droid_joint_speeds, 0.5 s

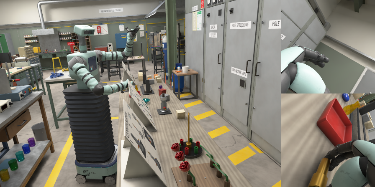R joints 42 31 -52 88 83 -63 -29, 461 -37 17, 22 0 -98, 1 100 0, 47, tips 12 6 104, 21 70 105, 5 62 104. L joints 70 48 -19 102 -95 34 -116, 477 47 641, -18 -98 9, -93 15 -33, 81, tips 13 10 103, 20 -89 104, 5 -89 105. Torso joints 342. Base. Camera 821 -1763 629, -17 94 -30, 99 15 -8

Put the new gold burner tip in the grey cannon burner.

[-0.01, -0.01, -0.01, -0.01, -0.01, 0.01, -0.01, 0.60, 0.000, 0.000, 0.000, 0.000, 0.000, 0.000, 0.000, 0.000, 0.000, 0.00, 0.00, 0.00, 0.00, 0.00, 0.00, 0.00, 0.00, 0.000, 0.000, 0.000, 0.000, 0.000, 0.000, 0.000, 0.000, 0.000, 0.000, 0.000, 0.000, 0.000]
